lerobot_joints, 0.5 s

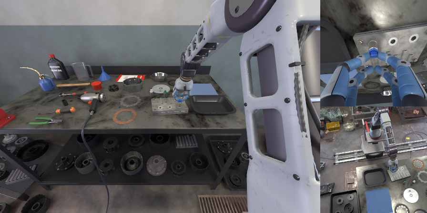R joints -5 31 95 2 35 -85, 971 68 94, 32 5 -94, 0 100 5, 14, tips 18 -14 146, 18 16 147, -18 9 146, -18 -8 147. Torso joints 319. Base. Camera 327 190 487, 81 0 -59, 0 -100 0
{"j1.pos": -5.4, "j2.pos": 31.5, "j3.pos": 94.6, "j4.pos": 1.9, "j5.pos": 34.9, "j6.pos": -85.5, "grip.pos": 11, "thumb_x.pos": 18.2, "thumb_y.pos": -13.9, "thumb_z.pos": 146.2, "index_x.pos": 18.4, "index_y.pos": 16.3, "index_z.pos": 146.8, "middle_x.pos": -18.4, "middle_y.pos": 9.0, "middle_z.pos": 146.3, "ring_x.pos": -18.4, "ring_y.pos": -7.6, "ring_z.pos": 146.6, "t1.pos": 319.0, "forward.pos": 0.0, "left.pos": 0.0, "turn_left.pos": 0.0}

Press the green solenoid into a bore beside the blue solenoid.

{"j1.pos": -5.4, "j2.pos": 30.8, "j3.pos": 94.4, "j4.pos": 1.9, "j5.pos": 35.7, "j6.pos": -85.4, "grip.pos": 22, "thumb_x.pos": 18.2, "thumb_y.pos": -22.8, "thumb_z.pos": 146.3, "index_x.pos": 18.4, "index_y.pos": 23.2, "index_z.pos": 146.8, "middle_x.pos": -18.4, "middle_y.pos": 22.1, "middle_z.pos": 146.3, "ring_x.pos": -18.4, "ring_y.pos": -21.8, "ring_z.pos": 146.5, "t1.pos": 319.0, "forward.pos": 0.0, "left.pos": 0.0, "turn_left.pos": 0.0}
